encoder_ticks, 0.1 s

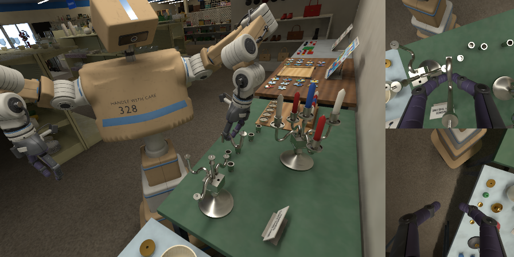R joints 146 51 -123 133 -77 31 115, 288 -325 262, 0 0 -100, 62 78 0, 36, tips 0 -27 146, 0 26 146. L joints 132 36 -127 107 -71 43 88, 329 274 241, -25 -11 -96, -39 92 0, 5, tips 0 11 146, 0 -11 146. Torso joints 482. Base. Camera 835 18 637, -83 19 -53, 30 95 -12
3707,2632,651,3564,1173,2399,3353,36,0,-27,146,0,26,146,3551,2453,603,3261,1243,2542,3045,5,0,11,146,0,-11,146,482,0,0,2048

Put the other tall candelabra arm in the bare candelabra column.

3707,2633,651,3565,1173,2399,3352,36,0,-27,146,0,27,146,3506,2396,577,3117,1246,2560,3021,0,0,-9,136,0,20,128,482,0,0,2048
